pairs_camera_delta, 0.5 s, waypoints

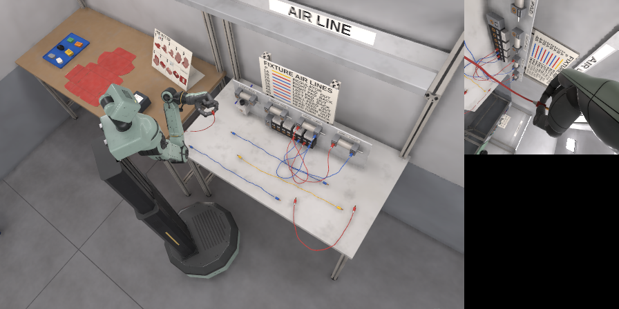R -95 -219 1842, 63 72 -31, 78 -59 20, 0, tips 24 42 129, 25 66 131, 8 55 76, -13 52 67. Base. Camera 1925, -15 -49 -86

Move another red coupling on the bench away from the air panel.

position x=+118 y=+136 z=+69 rotation rx=+11.6 ry=-6.7 rz=+4.9 thumb thumb_x=+1 thumb_y=+11 thumb_z=-5 index index_x=+2 index_y=-11 index_z=-7 middle middle_x=+0 middle_y=+0 middle_z=+0 ring ring_x=+0 ring_y=+0 ring_z=+0 | base forward=+0 left=+0 turn_left=+0.0
